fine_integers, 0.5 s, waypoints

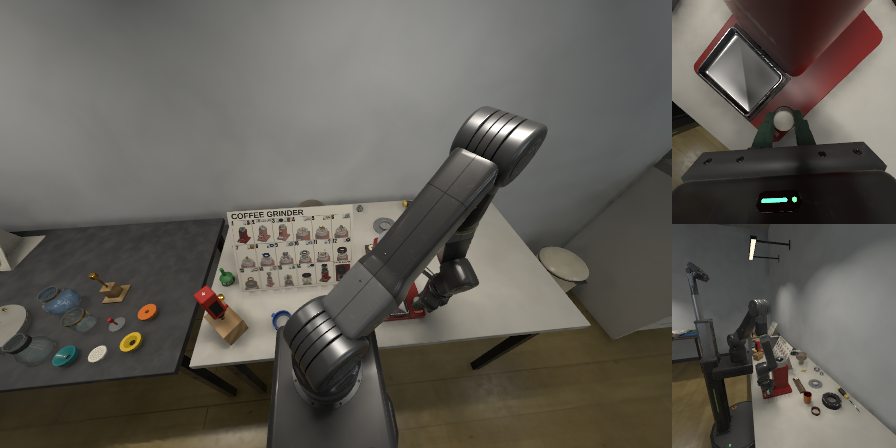R 260 -317 40, 17 20 -96, 76 -65 0, 26. Base. Camera -90 -8 816, 69 -6 -72, -8 -100 0
25956,-31744,4022,-27293,-12653,-3679,2647,0,0,0

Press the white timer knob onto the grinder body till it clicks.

26013,-31738,4259,-27315,-12664,-3629,2161,-12,-14,-2
